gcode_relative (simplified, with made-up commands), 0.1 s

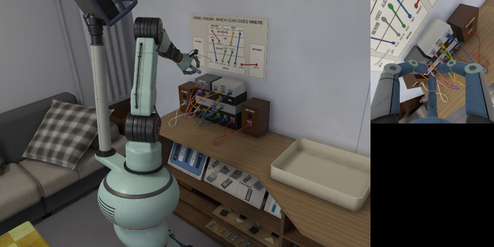R 558 236 394, 77 -14 -63, -64 -18 -74, 23, tips 0 -19 133, 17 10 133, -17 10 133. Base. Camera -662 -915 923, 61 65 -45, 70 -71 -7

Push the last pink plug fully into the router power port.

G91 G1 X-2.2 Y0.2 Z3.3 A0.0 B0.0 C0.0 S22.6
